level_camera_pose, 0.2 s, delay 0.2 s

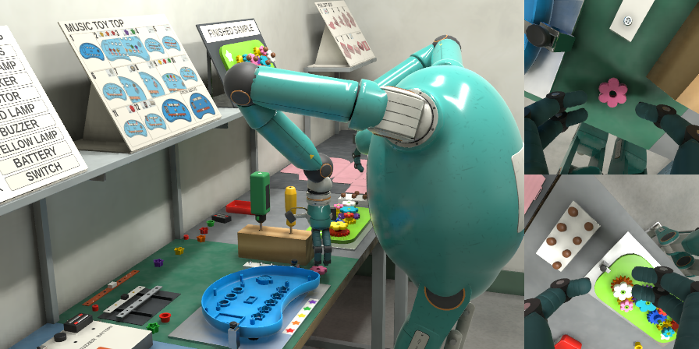R 308 555 2102, 0 100 0, 40 0 -92, 43, tips 0 -31 130, 12 29 131, -12 30 131. L 122 642 1619, 0 100 0, -6 0 100, 53, tips 0 36 133, 12 -35 134, -12 -35 134. Base. Camera 677, -1 25 97, 100 3 0
R577639776500600500540500408043t500500500i500500500m500500500 L531661655500600500494500600053t500500500i500500500m500500500 B500500500

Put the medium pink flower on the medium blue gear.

R577639776500600500540500408044i500499500 L530664655500600500495500600046t500495498i500503498m500504499
